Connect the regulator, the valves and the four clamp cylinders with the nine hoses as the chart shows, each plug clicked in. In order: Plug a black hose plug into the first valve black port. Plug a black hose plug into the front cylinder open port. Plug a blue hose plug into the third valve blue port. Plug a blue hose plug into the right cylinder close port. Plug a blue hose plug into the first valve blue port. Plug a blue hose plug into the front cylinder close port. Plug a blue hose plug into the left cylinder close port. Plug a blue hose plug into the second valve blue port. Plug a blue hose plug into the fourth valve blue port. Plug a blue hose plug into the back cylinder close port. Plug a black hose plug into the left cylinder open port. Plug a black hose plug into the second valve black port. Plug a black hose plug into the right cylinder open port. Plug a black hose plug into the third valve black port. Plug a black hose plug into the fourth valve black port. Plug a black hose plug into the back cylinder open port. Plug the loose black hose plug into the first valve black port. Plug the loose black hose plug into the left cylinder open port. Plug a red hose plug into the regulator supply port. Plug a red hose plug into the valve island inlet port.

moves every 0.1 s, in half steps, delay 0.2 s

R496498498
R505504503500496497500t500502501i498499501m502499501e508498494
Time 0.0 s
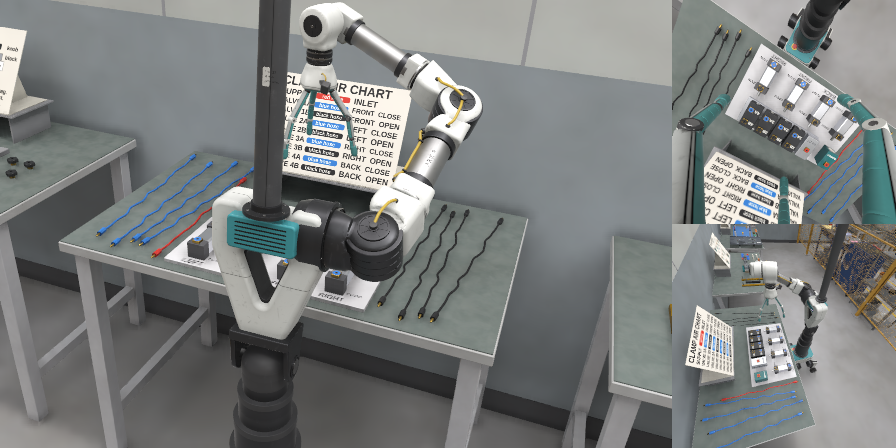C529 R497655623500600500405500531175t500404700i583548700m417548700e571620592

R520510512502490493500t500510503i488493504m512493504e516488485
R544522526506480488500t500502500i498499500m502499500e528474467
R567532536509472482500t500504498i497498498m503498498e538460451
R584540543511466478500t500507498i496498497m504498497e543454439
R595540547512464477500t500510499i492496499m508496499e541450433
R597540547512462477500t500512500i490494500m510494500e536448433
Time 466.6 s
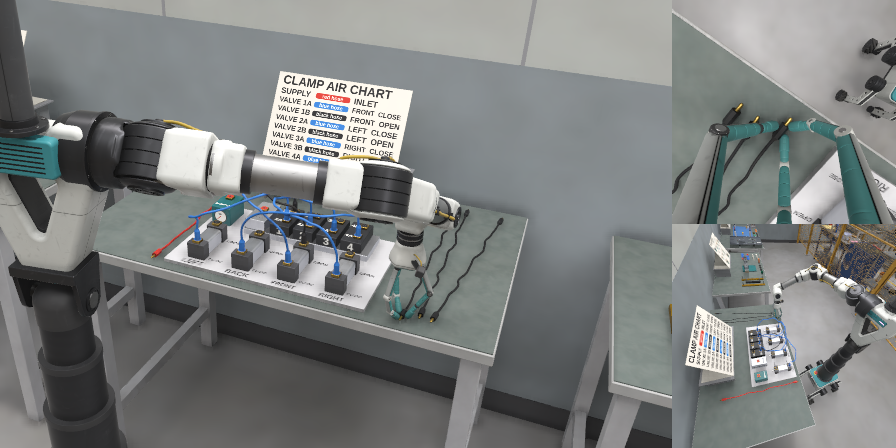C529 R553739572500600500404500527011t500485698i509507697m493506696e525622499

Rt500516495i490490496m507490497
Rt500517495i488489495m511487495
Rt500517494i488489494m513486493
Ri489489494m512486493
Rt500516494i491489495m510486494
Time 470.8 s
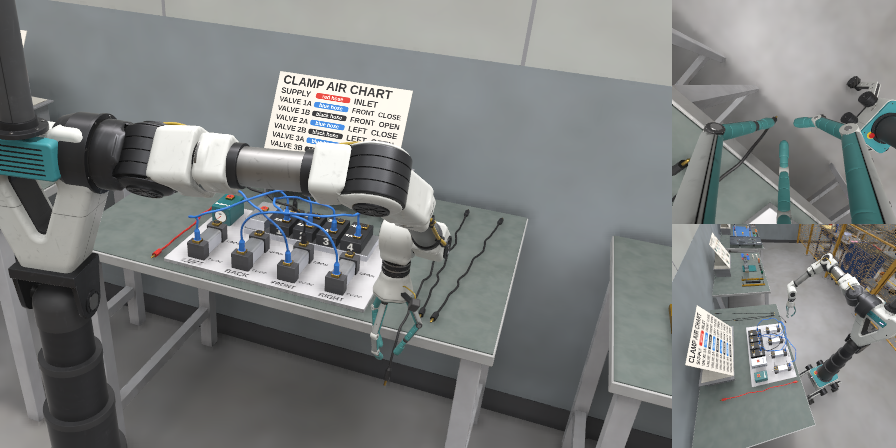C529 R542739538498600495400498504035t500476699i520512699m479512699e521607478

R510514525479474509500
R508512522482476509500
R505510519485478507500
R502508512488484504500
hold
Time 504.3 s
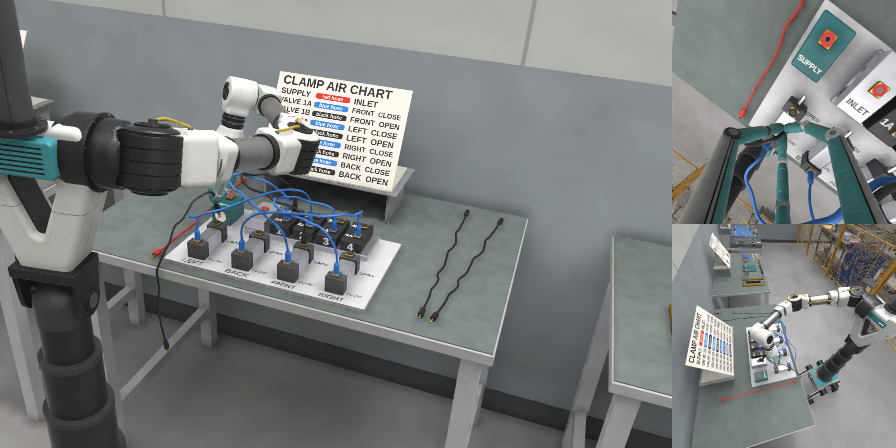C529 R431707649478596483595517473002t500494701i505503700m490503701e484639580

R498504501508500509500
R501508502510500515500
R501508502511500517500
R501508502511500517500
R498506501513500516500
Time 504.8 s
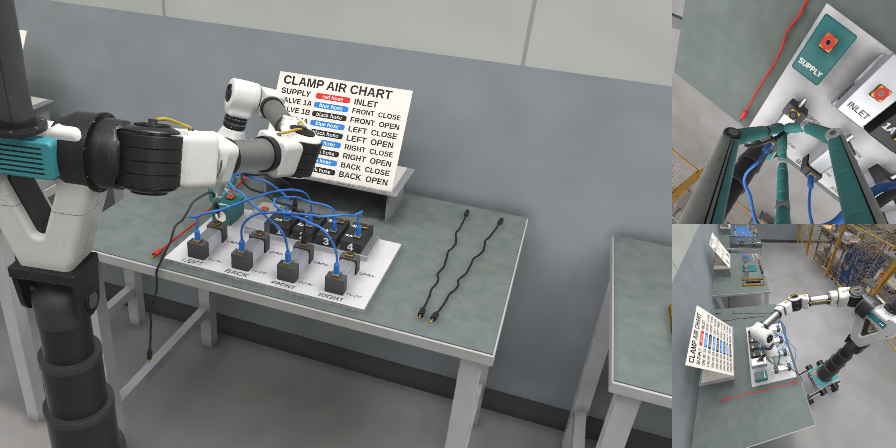C529 R431708650474596486594521474002t500494701i505503700m490503701e486641578

R497506500510500512500
R498506501508500509500
R497508500505500506500
R497510500
hold
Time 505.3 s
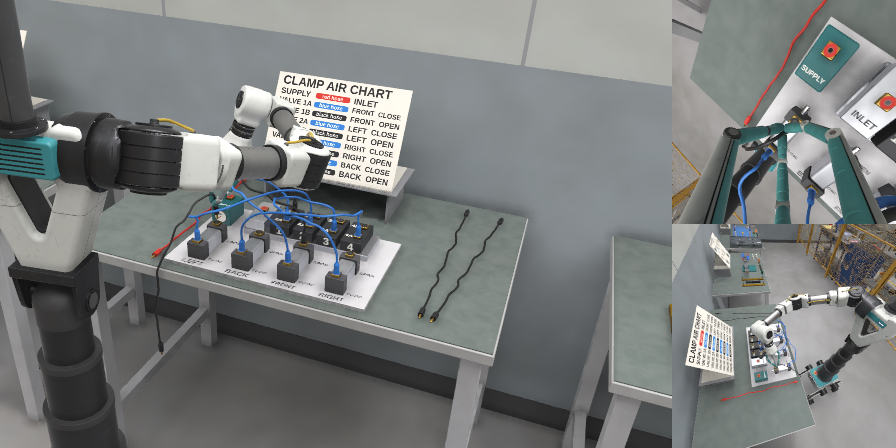C529 R430709651465593493591533476002t500494701i505503700m490503701e490645574

hold
hold
hold
R497498497
hold
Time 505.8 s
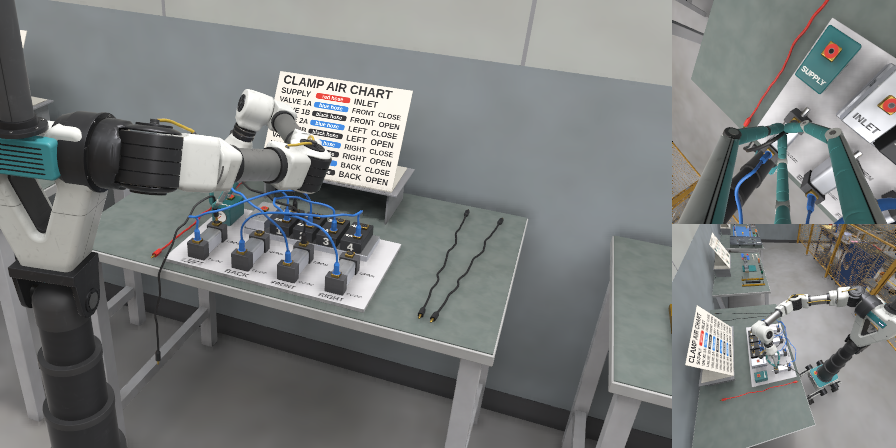C529 R430711651463593494591534476002t500494701i505503700m490503701e491646573

hold
hold
hold
hold
hold
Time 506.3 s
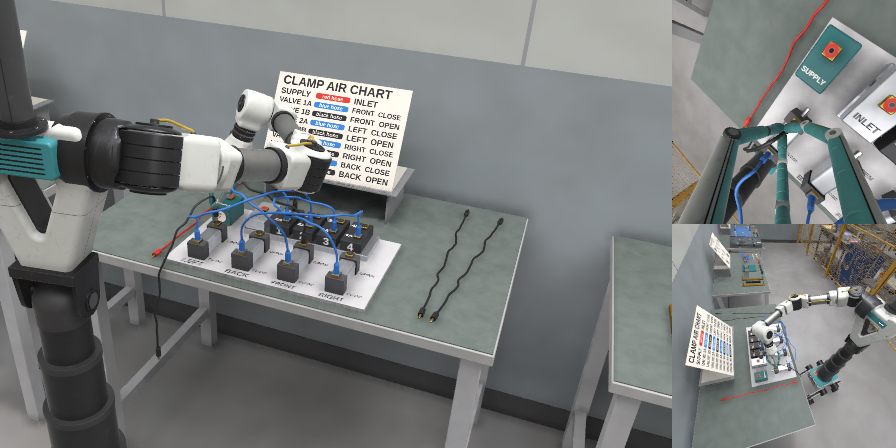C529 R430711651463593494591534476002t500494701i505503700m490503701e491646573

hold
hold
hold
hold
hold
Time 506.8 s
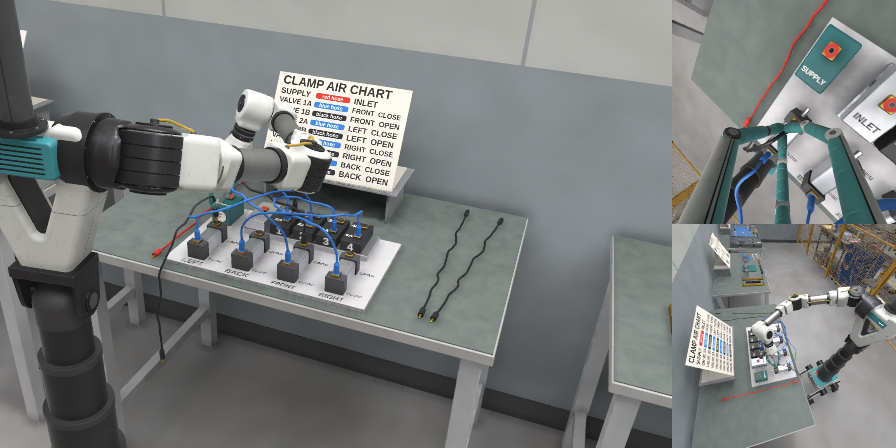C529 R430711651463593494591534476002t500494701i505503700m490503701e491646573

hold
hold
hold
hold
hold
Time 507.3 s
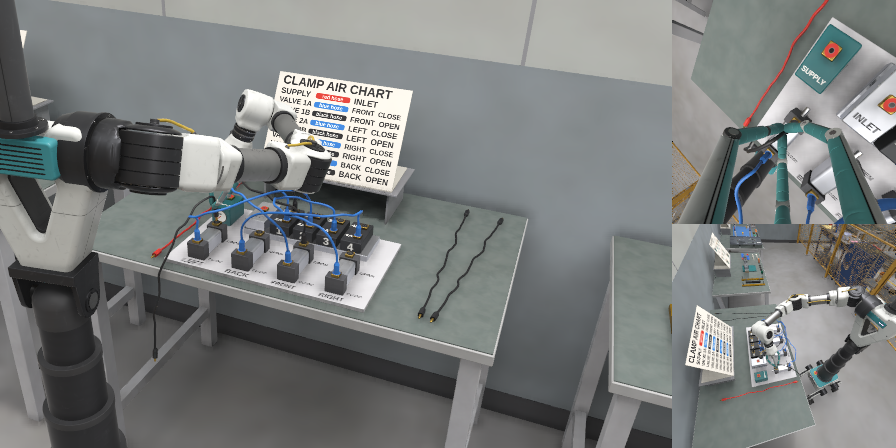C529 R430711651463593494591534476002t500494701i505503700m490503701e491646573

hold
hold
hold
hold
hold
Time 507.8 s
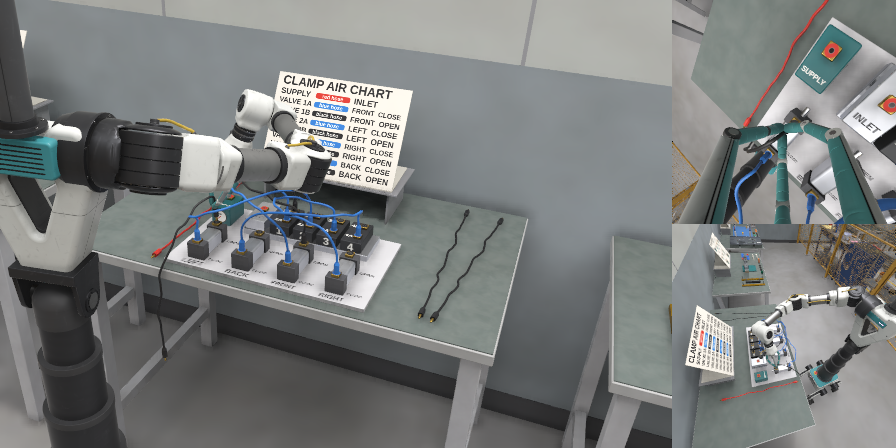C529 R430711651463593494591534476002t500494701i505503700m490503701e491646573

hold
hold
hold
hold
hold
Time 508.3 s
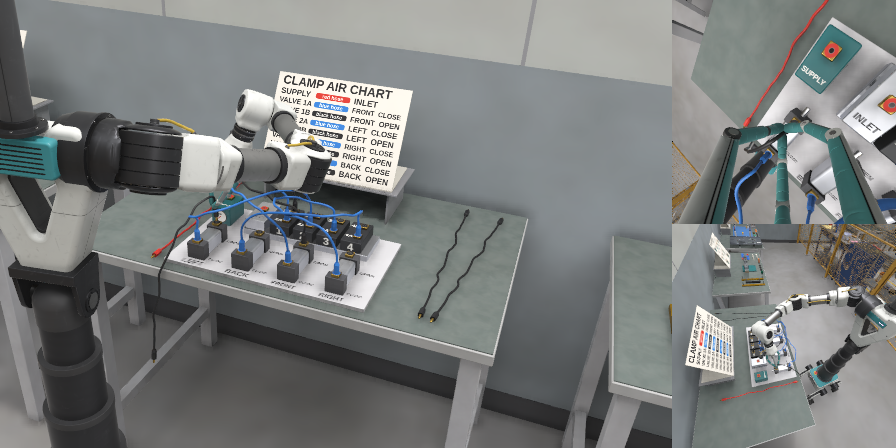C529 R430711651463593494591534476002t500494701i505503700m490503701e491646573

hold
hold
hold
hold
hold
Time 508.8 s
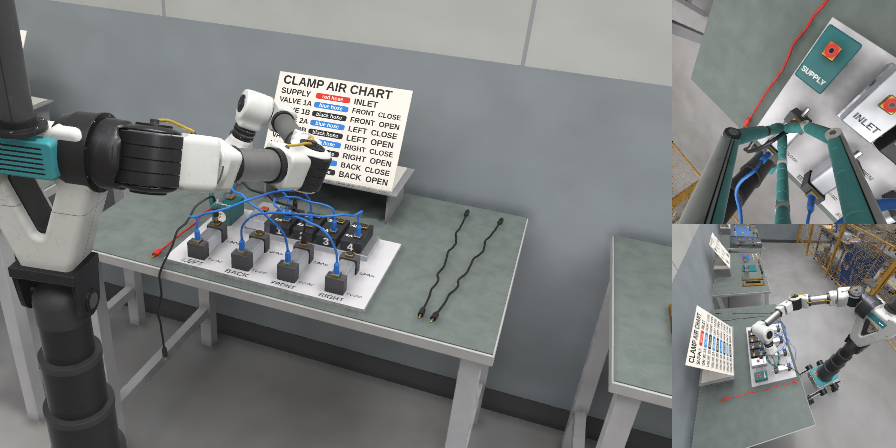C529 R430711651463593494591534476002t500494701i505503700m490503701e491646573

hold
hold
hold
hold
hold
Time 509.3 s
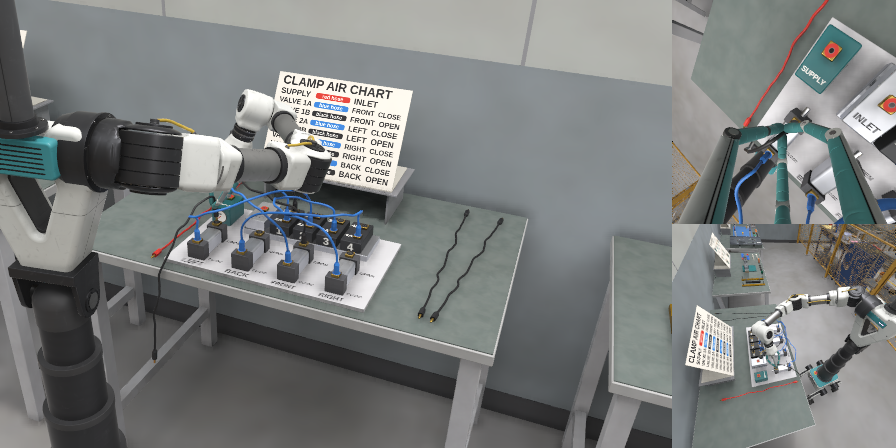C529 R430711651463593494591534476002t500494701i505503700m490503701e491646573

hold
R497498497
R499500496
hold
hold
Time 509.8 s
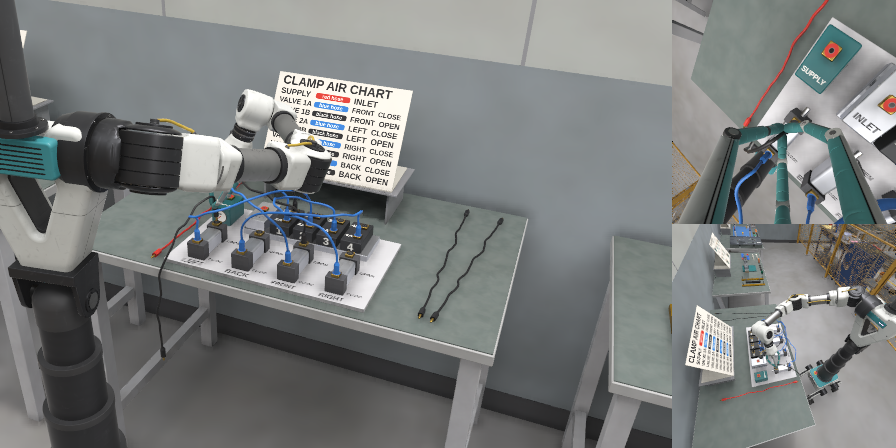C529 R430711651463593494591534476002t500494701i505503700m490503701e491646573

hold
hold
hold
hold
hold
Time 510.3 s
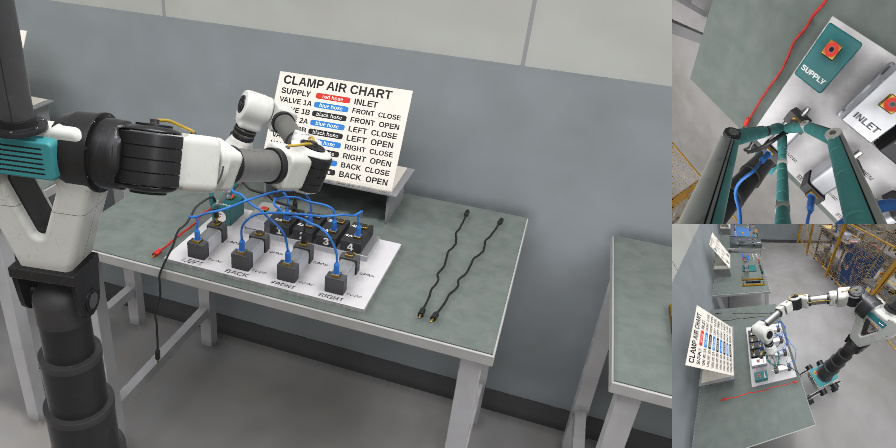C529 R430711651463593494591534476002t500494701i505503700m490503701e491646572

hold
hold
hold
hold
R496498498
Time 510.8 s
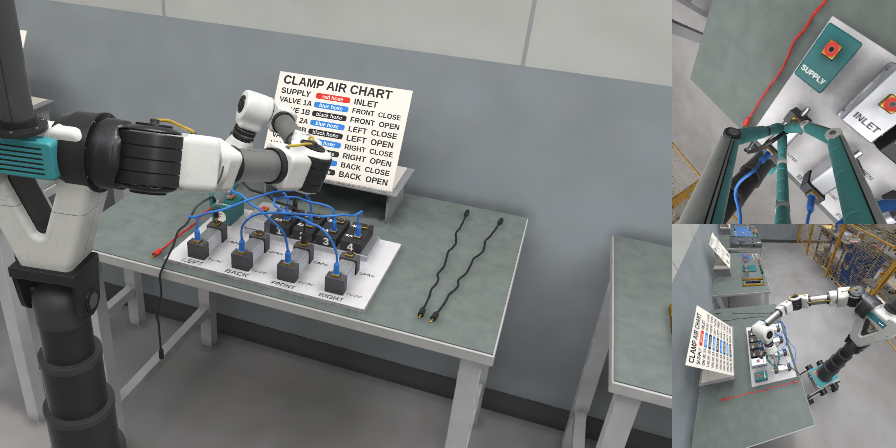C529 R430711650463593494591534476002t500494701i505503700m490503701e491646572

hold
R496500498
R497502497
R497504497
R497506497
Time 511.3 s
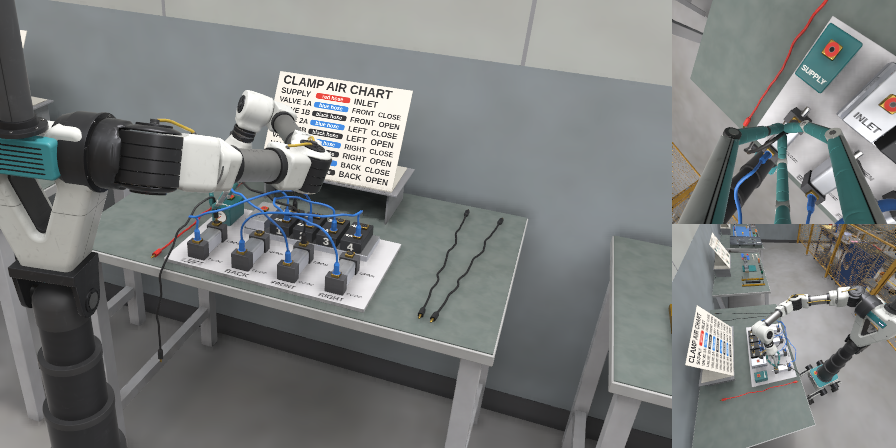C529 R430711651463593494591534476002t500494701i505503700m490503701e491646572

R499506498
R499506498
R499506498
R497508497
hold
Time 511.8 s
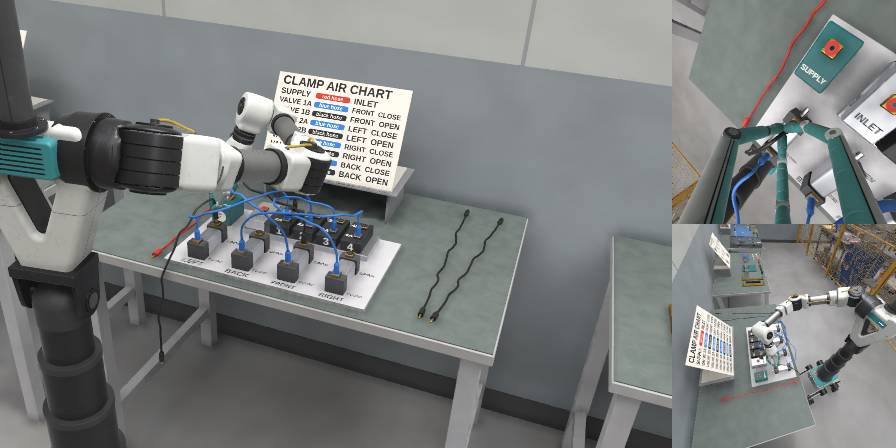C529 R430713651463593494591534476002t500494701i505503699m490502701e491647572

hold
hold
hold
hold
R499502498
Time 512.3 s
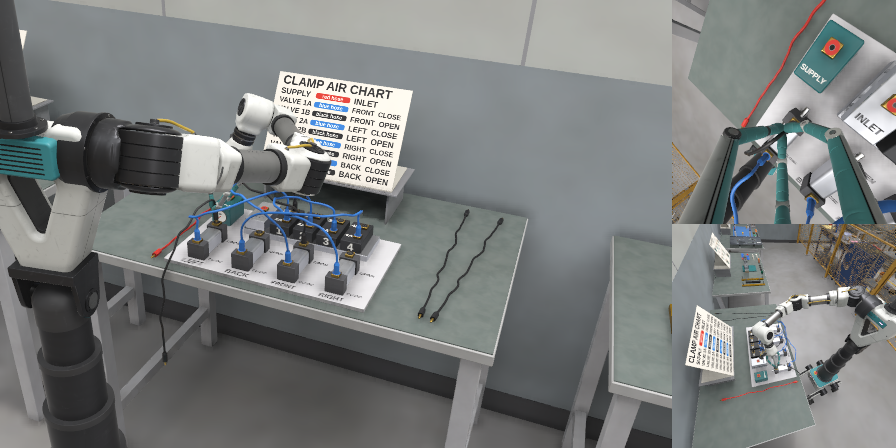C529 R430713650463593494591534476002t500494701i505502699m490502701e491647572

hold
hold
hold
hold
hold
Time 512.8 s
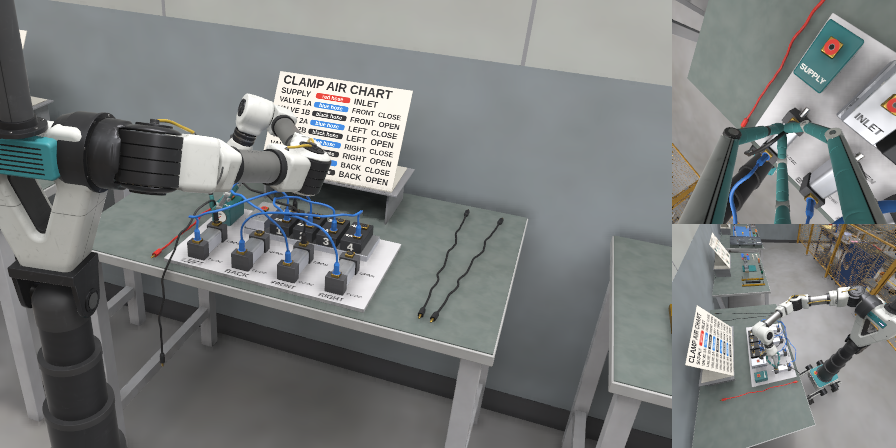C529 R430714650463593494591534476002t500494701i505503699m490502701e491647572

hold
hold
hold
hold
hold
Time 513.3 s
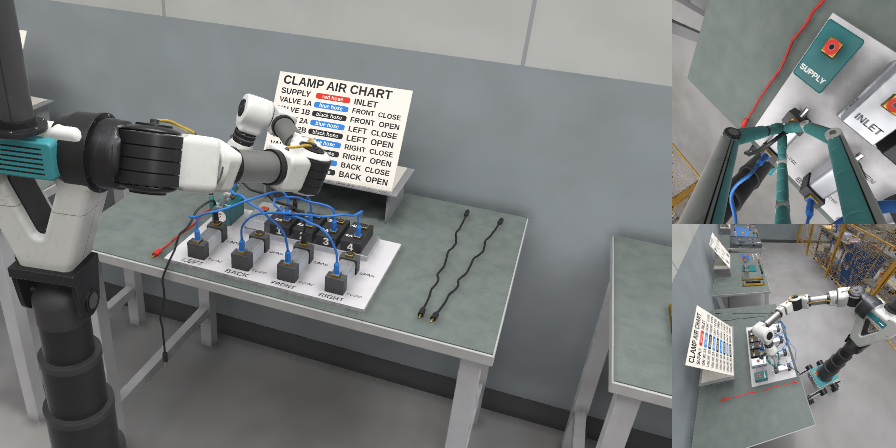C529 R430714650463593494591534476002t500494701i505503699m490502701e491647572

hold
hold
hold
hold
hold
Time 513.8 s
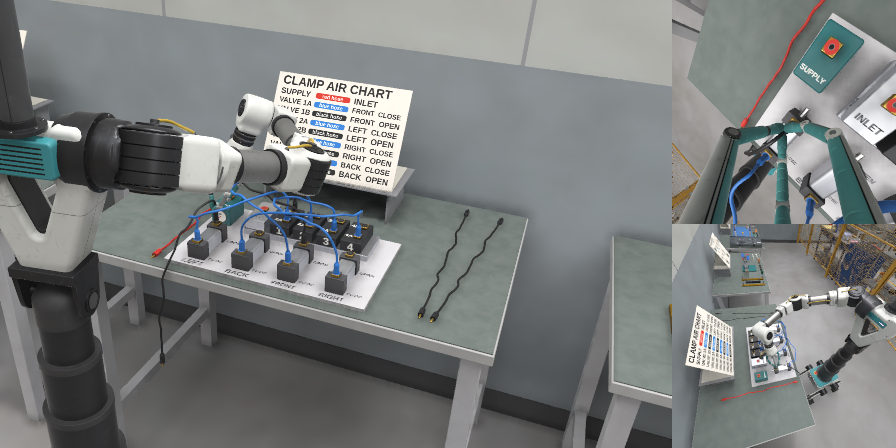C529 R430714650463593494591534476002t500494701i505503700m490502701e491647572

hold
hold
hold
hold
hold
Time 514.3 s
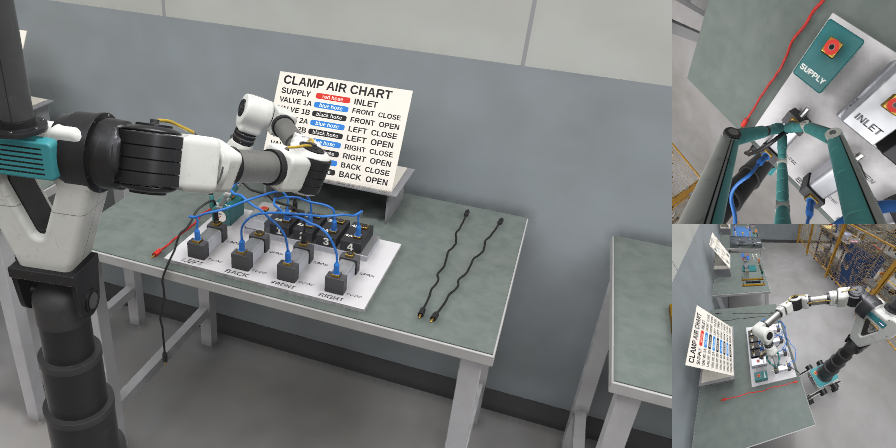C529 R430714650463593494591534476002t500494701i505503699m490502701e491647572

hold
hold
hold
hold
hold
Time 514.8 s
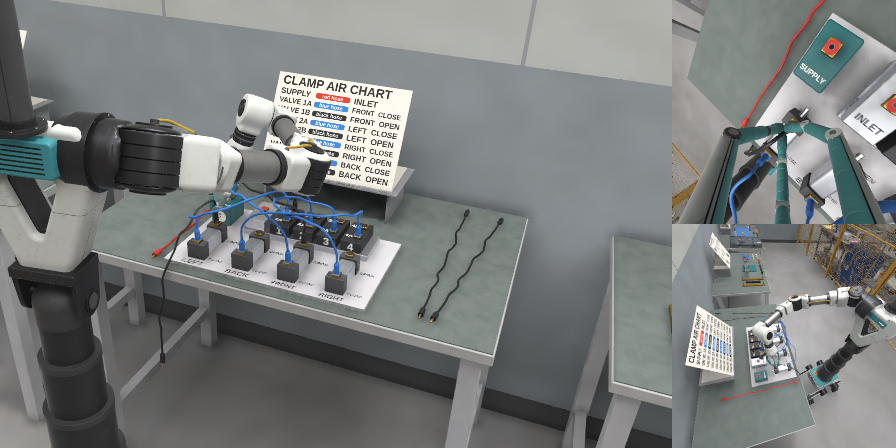C529 R430714650463593494591534476002t500494701i505503699m490502701e491647572

hold
hold
hold
hold
R496500498501500489500
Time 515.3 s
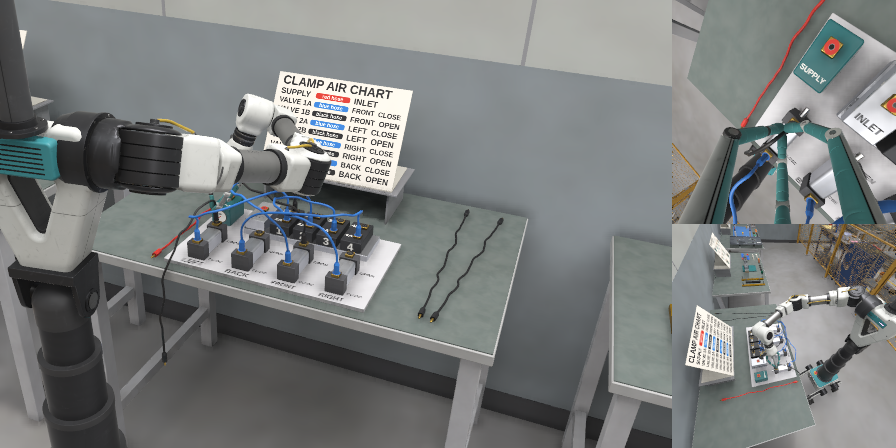C529 R430714650463593494591534476002t500494701i505503699m490502701e491647572

R493498498504500479500
R492496496505500471500
R492496496505500468500
R492498496505500468500
R492498496505500468500
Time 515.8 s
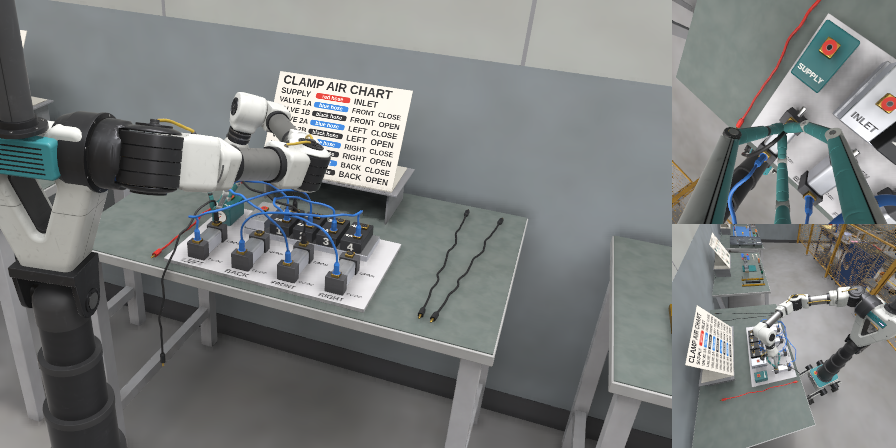C529 R430714650471596496593527477002t500494701i505503699m490502701e490645574

R492498496506500467500
R491498495505500468500
R492498496504500476500
hold
hold
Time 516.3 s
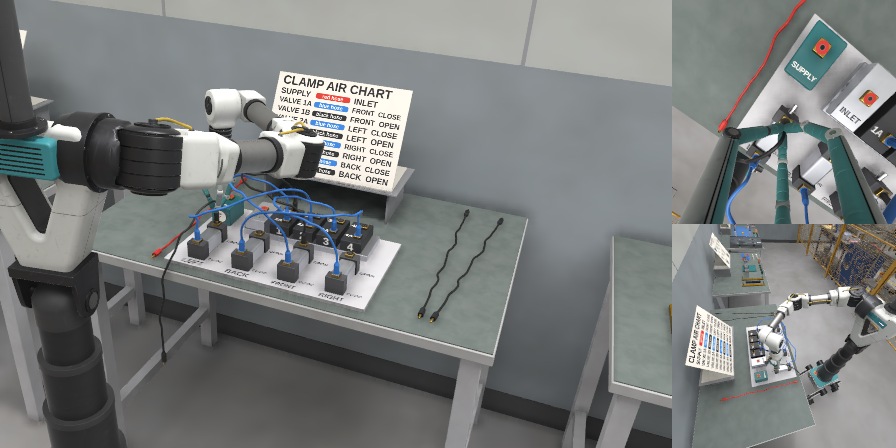C529 R431714650494600499597506477002t500494701i505503699m490503701e487640578

hold
hold
hold
hold
hold
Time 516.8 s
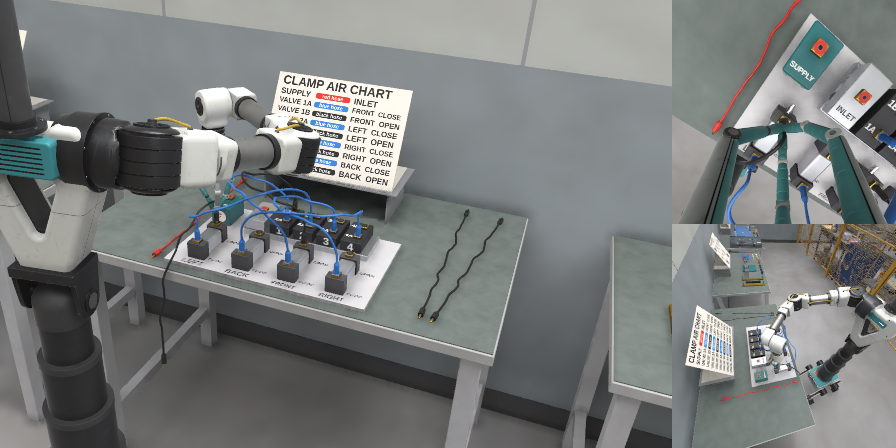C529 R431714650499600500597501477002t500494701i505503700m490503701e485639580

hold
hold
hold
hold
hold
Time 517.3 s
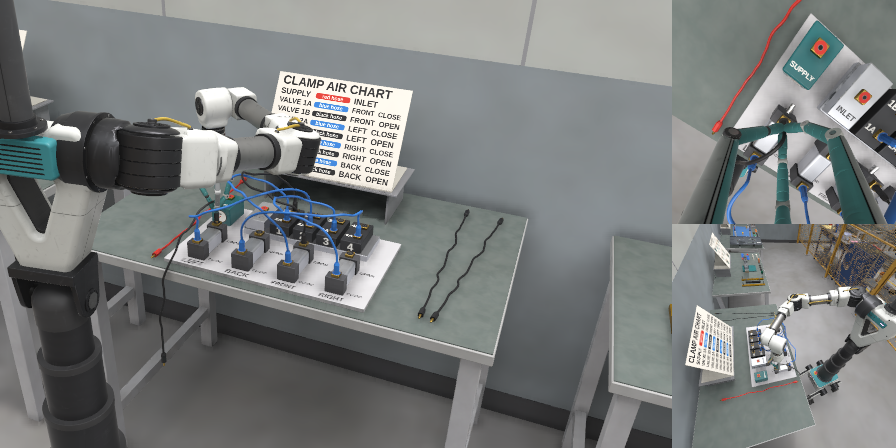C529 R431714650499600500597501477002t500494701i505503700m490503701e485639580

hold
R496502498
R496506498
R496510498
R497514497
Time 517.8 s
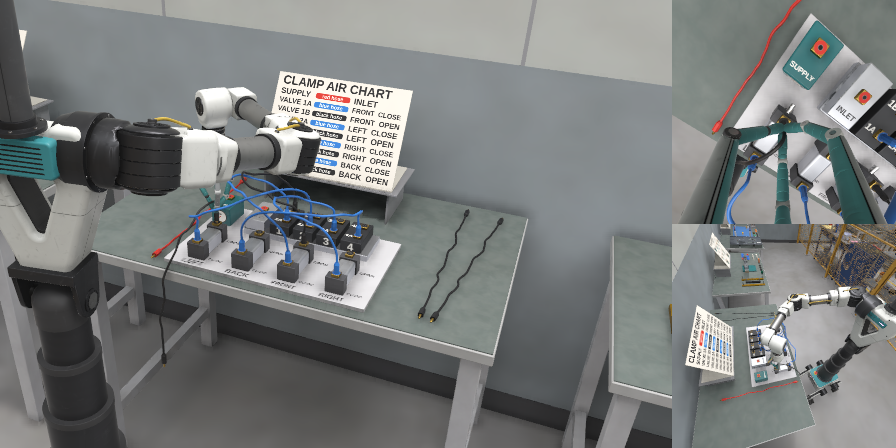C529 R431714650499600500597501477002t500494701i505503700m490503701e485639580

R499514498
hold
hold
hold
hold
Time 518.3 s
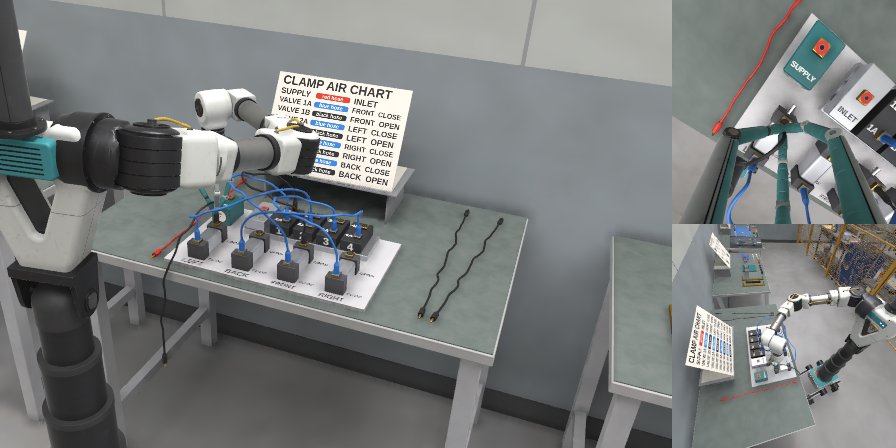C529 R430715650499600500597501477002t500494701i505503699m490503700e485640580

hold
hold
hold
hold
hold
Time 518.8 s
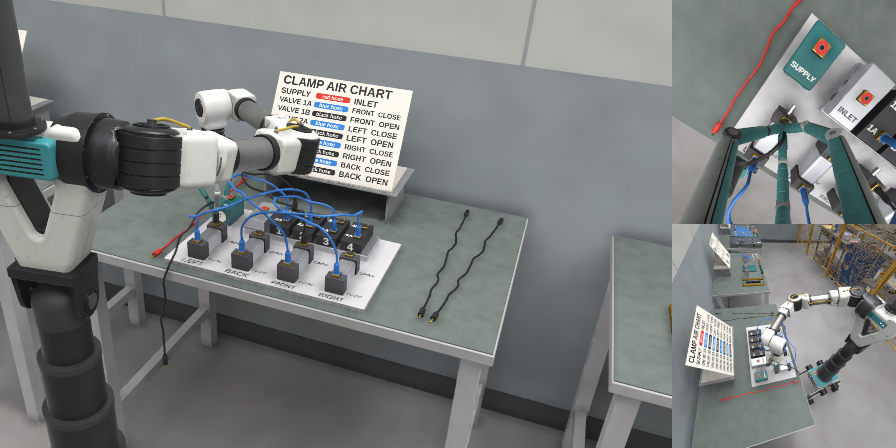C529 R430715650499600500597501477002t500494701i505503699m490503700e485640580

hold
hold
hold
hold
hold
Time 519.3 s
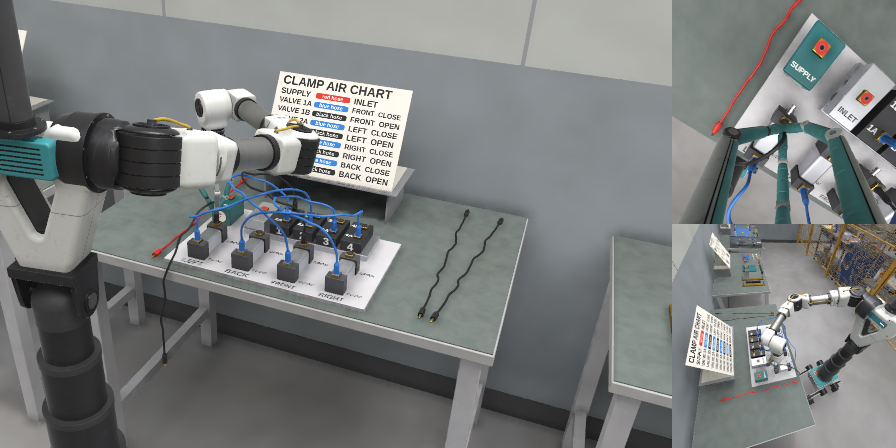C529 R430715650499600500597501477002t500494701i505503699m490503700e485640580

hold
R500512497
R502516496
R502518496
R500518497
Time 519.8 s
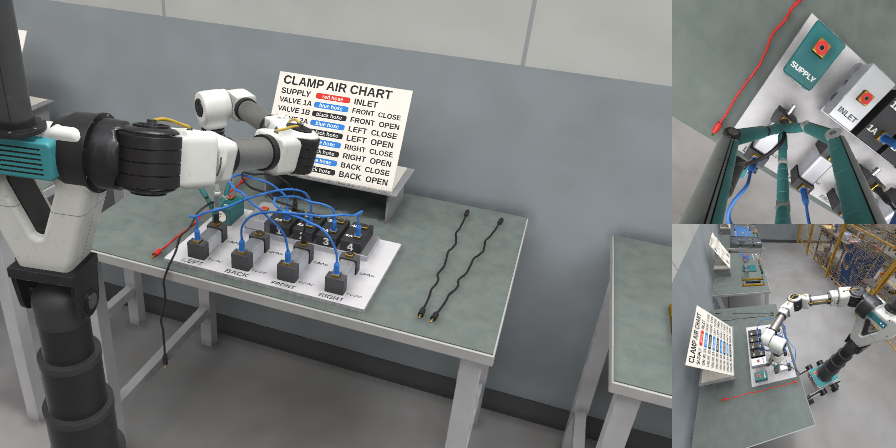C529 R430715650499600500597501477002t500494701i505503699m490503700e485640580

R499516498
R500518497
R500518497
hold
hold
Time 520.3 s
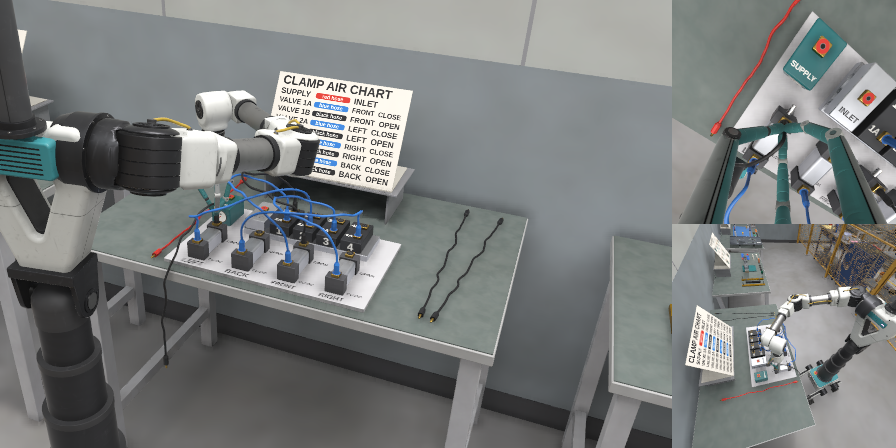C529 R430716650499600500597501477002t500494701i505503699m490503700e485640580

hold
hold
hold
hold
R500512497
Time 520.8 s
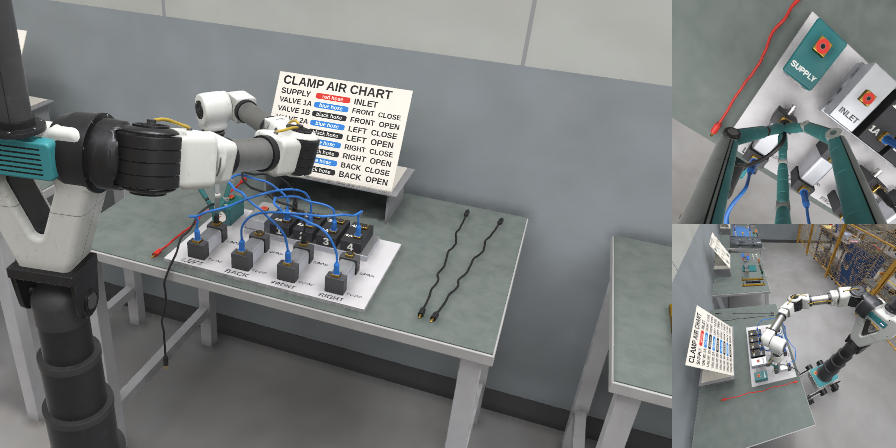C529 R430716650499600500597501477002t500494700i505503699m490503700e485640580

R500508497
R500504497
R500498497
R499494496
R497490497
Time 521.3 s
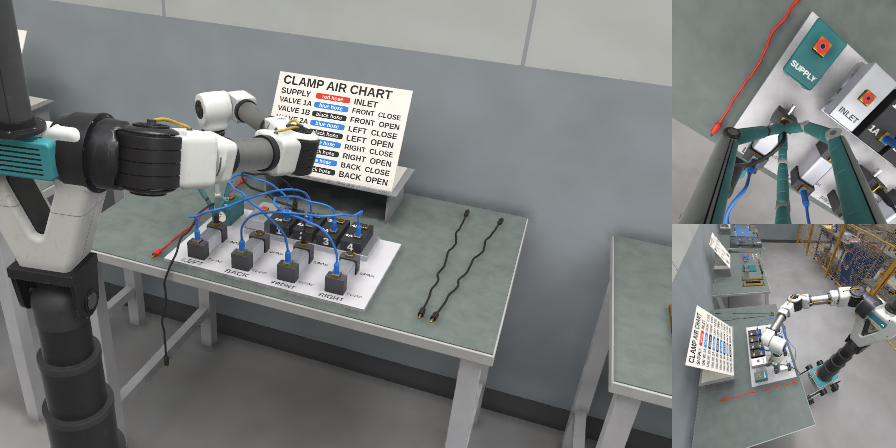C529 R430716650499600500597501477002t500494700i505503699m490503700e485640580

R497490497
hold
hold
Rt500512496m515494495
Rt500513495i488493495m517493494
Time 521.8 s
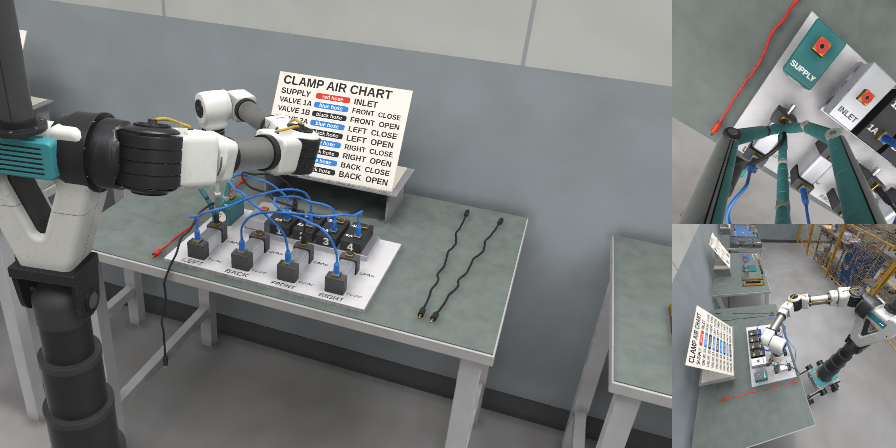C529 R430715650499600500597501477002t500494701i505503699m490503700e485640580

Rt500515494i486492494m518492493
Rt500516494i485491493m519491492
Rt500517493i483490492m521491491
Rt500518493i482490492m522490491
Rt500519492i481489491m523489490
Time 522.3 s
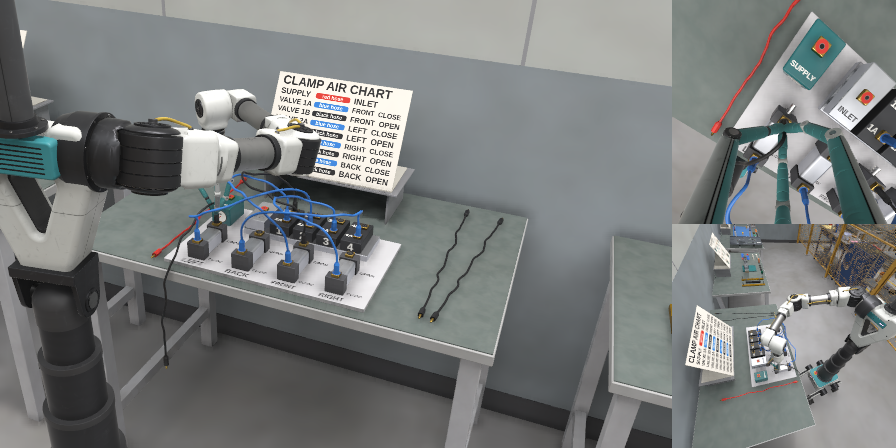C529 R430715650499600500597501477001t500494701i505503699m490503701e485640580

Rm524489490
R497496497t500511494i488493494m517493493
R497498497t500505497i494496498m511496497
R497496497t500494499i505503500m500503499
R499490498t500487499i511507500m494507499
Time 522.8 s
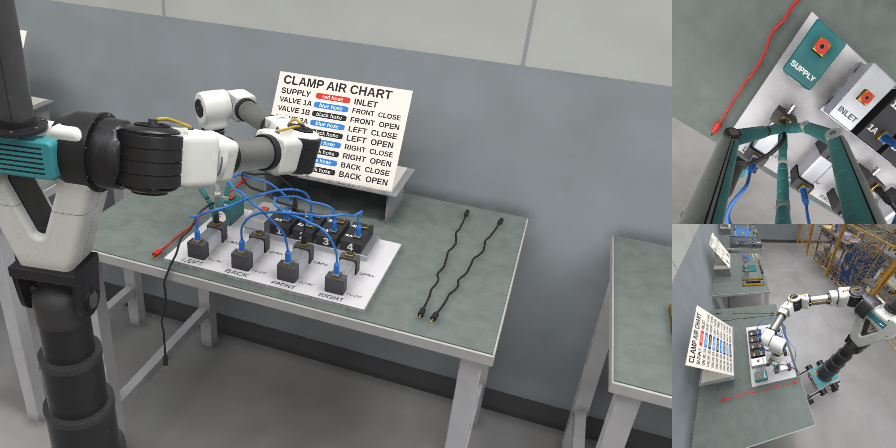C529 R430715650499600500597501477001t500495701i505503699m490503701e485640579

R497480500t500479499i517511499m487511498
R497470500t500482500i517510500m483511499
R499464498t500491500i510505500m490505500
R500460497i503502500
R498454494500502500500
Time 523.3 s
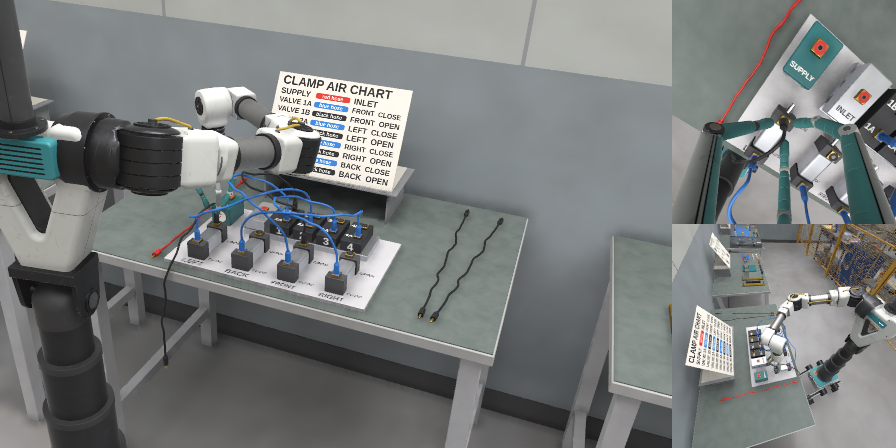C529 R431713650500600500597500477039t500473699i522513699m478513699e486639580

R495446491500506500500
R487444487500516500500
R483448483500522500500
R483464483499520498500
hold
